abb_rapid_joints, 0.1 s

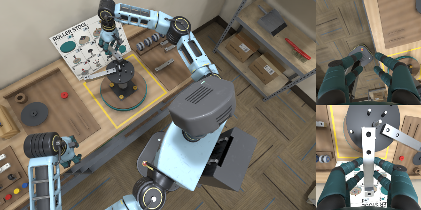R joints 100 36 -89 66 -80 95 136, 587 -225 1095, 3 11 -99, 26 96 12, 18, tips 19 -16 130, 19 17 130, -19 17 130, -19 -17 131. L joints 105 68 -82 118 -75 106 15, 397 269 1127, 0 -1 -100, 80 -60 0, 26, tips 18 21 131, 19 -21 131, -19 -21 131, -19 21 131. Torso joints 731. Base. Camera 132 191 1861, 11 -34 -93, -85 -51 9
T_ROB_R: MoveAbsJ [100.3,36.2,-89.2,65.7,-80.4,94.9,135.8], vmax, fine, tool0;
T_ROB_R: g_MoveTo 17.6;
T_ROB_R: Set_thumb [18.6,-16.4,129.9];
T_ROB_R: Set_index [18.6,17.4,130.4];
T_ROB_R: Set_middle [-18.6,17.4,130.3];
T_ROB_R: Set_ring [-18.6,-16.5,130.6];
T_ROB_L: MoveAbsJ [104.5,68.4,-81.9,117.6,-74.7,106.0,14.8], vmax, fine, tool0;
T_ROB_L: g_MoveTo 25.8;
T_ROB_L: Set_thumb [18.2,21.3,130.7];
T_ROB_L: Set_index [18.6,-20.6,130.7];
T_ROB_L: Set_middle [-18.6,-20.7,130.9];
T_ROB_L: Set_ring [-18.6,20.7,130.7];
Set_torso [731.3];
Set_base [0.0,0.0,0.0];

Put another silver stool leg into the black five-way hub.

T_ROB_R: MoveAbsJ [98.9,33.8,-89.7,64.5,-81.4,92.3,140.9], vmax, fine, tool0;
T_ROB_R: g_MoveTo 2.9;
T_ROB_R: Set_thumb [18.6,1.6,121.8];
T_ROB_R: Set_index [18.6,-11.9,115.0];
T_ROB_R: Set_middle [-18.6,-12.5,114.3];
T_ROB_R: Set_ring [-18.6,12.3,114.4];
T_ROB_L: MoveAbsJ [104.6,68.5,-81.9,117.8,-74.6,106.0,14.9], vmax, fine, tool0;
T_ROB_L: g_MoveTo 26.3;
T_ROB_L: Set_index [18.6,-21.0,130.3];
T_ROB_L: Set_middle [-18.6,-20.7,130.2];
T_ROB_L: Set_ring [-18.6,20.5,130.4];
Set_base [0.1,0.0,0.0];
